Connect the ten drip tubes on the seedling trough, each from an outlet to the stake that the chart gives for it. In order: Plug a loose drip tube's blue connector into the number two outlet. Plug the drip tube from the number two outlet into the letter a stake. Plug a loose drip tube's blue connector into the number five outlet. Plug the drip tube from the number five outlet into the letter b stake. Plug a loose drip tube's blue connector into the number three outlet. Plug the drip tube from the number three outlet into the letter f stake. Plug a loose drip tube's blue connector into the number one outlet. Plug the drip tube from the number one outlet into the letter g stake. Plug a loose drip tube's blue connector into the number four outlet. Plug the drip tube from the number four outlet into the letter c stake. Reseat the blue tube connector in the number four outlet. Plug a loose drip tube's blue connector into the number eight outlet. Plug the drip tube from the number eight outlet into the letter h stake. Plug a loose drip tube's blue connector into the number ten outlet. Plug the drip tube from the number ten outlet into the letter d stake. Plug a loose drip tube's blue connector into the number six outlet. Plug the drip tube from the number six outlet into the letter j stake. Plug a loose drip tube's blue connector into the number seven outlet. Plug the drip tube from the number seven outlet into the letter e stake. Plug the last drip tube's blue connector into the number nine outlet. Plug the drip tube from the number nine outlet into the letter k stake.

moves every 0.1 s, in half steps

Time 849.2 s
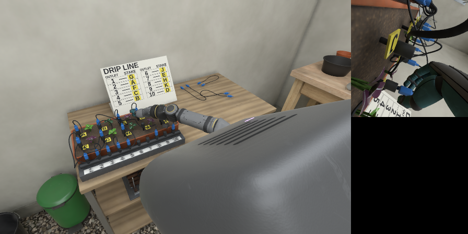C539 R452640437453537580412482456019t513523604i518556605m504555606e557619361

R501476502495500512500
R501478502495500512500
R501480502495498512500
R501482502496498509500
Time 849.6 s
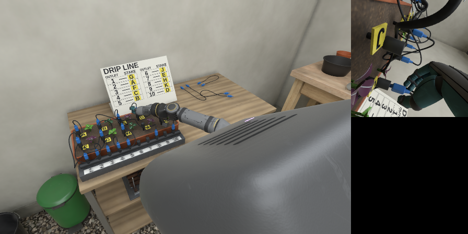C539 R452637437451537579413477457019t513523604i518556605m504555606e558621361

R501486502
R500490500497500505500
R500494500499500502500
hold
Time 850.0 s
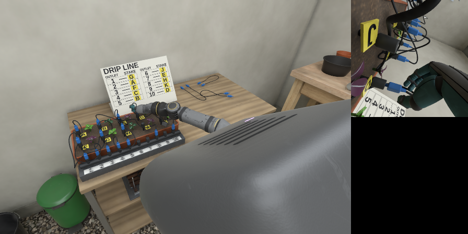C539 R452634437449536578414473457019t513523604i518556605m504555606e558621362

hold
Rt500503500i500497500m500496500
R500500500t500505500i500495500m500494500
Rt500505500i500495500m500494500
Rt500505500i500495500
